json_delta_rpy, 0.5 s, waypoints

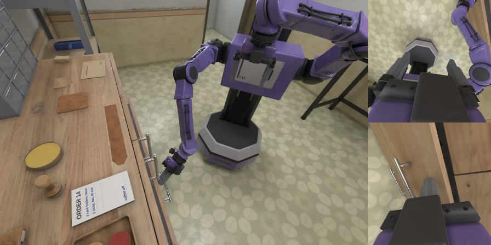R 695 -272 139, 74 -35 -58, 35 -54 77, 0. L 420 -52 600, 0 0 -100, 0 -100 0, 94. Camera 981 -84 899, -66 -22 -72, -37 93 5

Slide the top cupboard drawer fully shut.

{"right": {"position": {"x": 20.7, "y": -19.8, "z": 0.0}, "rotation": {"roll": 0.3, "pitch": 0.1, "yaw": 0.4}, "grip": 0.06}, "left": {"position": {"x": 1.7, "y": -0.7, "z": -0.4}, "rotation": {"roll": 0.1, "pitch": 0.1, "yaw": 0.0}}}
